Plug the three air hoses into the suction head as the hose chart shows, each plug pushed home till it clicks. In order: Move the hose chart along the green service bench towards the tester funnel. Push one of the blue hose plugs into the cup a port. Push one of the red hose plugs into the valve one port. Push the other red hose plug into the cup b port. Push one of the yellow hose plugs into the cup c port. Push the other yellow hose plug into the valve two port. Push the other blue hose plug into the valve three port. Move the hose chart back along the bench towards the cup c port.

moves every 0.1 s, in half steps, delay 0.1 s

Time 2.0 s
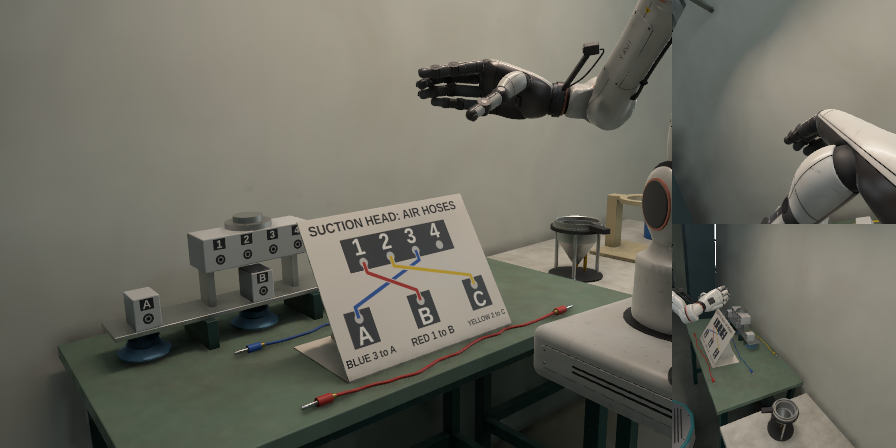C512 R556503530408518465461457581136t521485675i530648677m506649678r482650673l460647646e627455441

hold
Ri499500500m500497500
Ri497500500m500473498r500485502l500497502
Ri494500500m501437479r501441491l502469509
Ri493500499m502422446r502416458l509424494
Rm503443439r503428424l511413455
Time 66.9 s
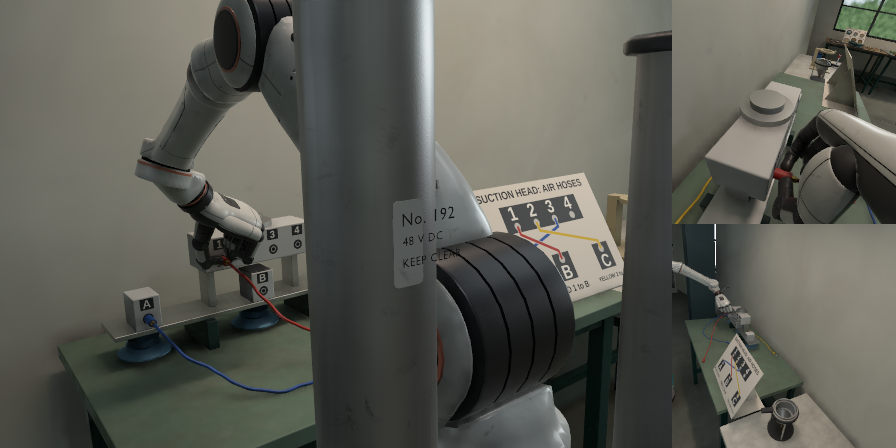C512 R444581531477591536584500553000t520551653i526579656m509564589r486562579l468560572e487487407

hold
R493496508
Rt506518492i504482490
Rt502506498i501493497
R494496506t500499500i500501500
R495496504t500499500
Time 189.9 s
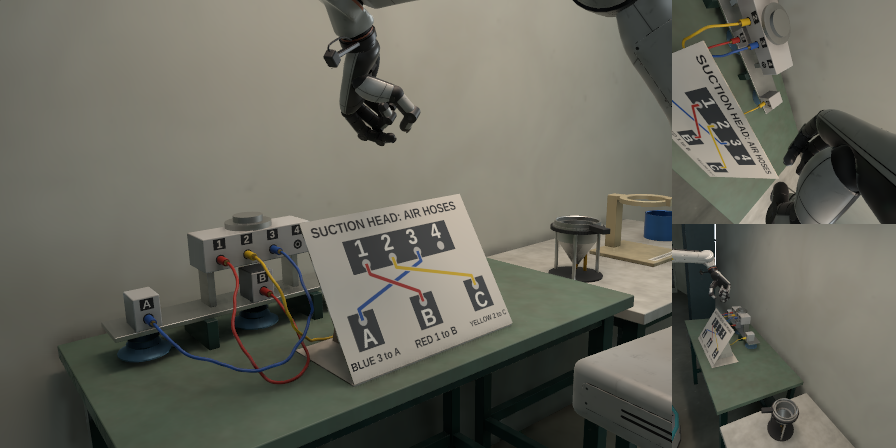C512 R535521532571570508450542576015t524541655i525593657m509562605r486557594l470555584e593468446

hold
hold
R504498497
hold
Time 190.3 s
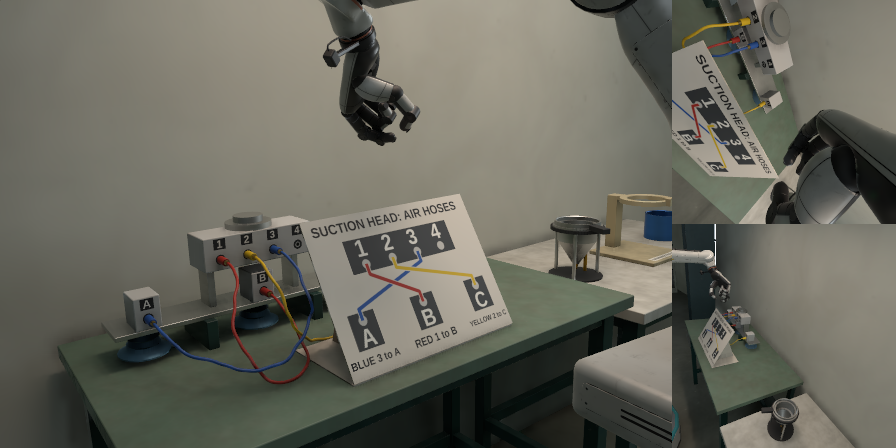C512 R535521532571570508450542576015t524541655i525593657m509562605r486557594l470555584e592468446

hold
hold
hold
hold
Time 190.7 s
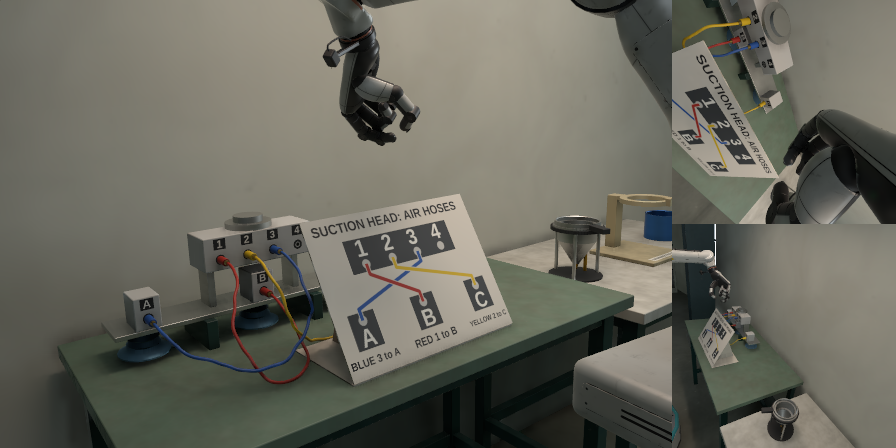C512 R535521532571569508451542576015t524541655i525593657m509562605r486557594l470555584e592468446

hold
hold
hold
hold
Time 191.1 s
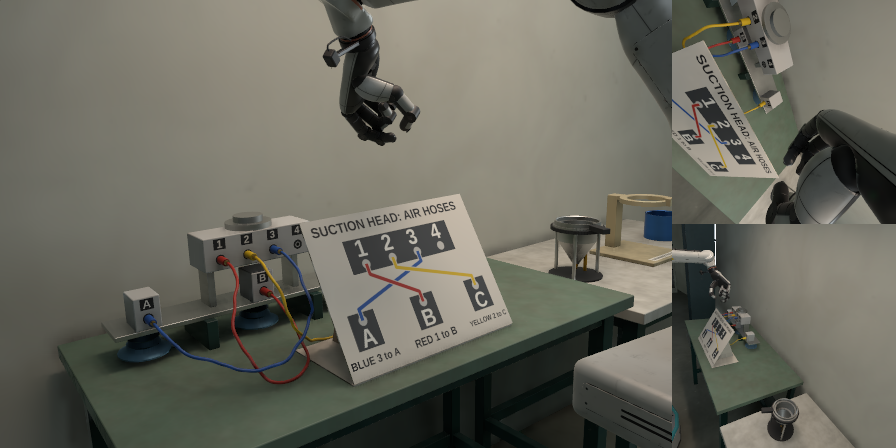C512 R535521532571569508451542576015t524541655i525593657m509562605r486557594l470555584e592468446

done
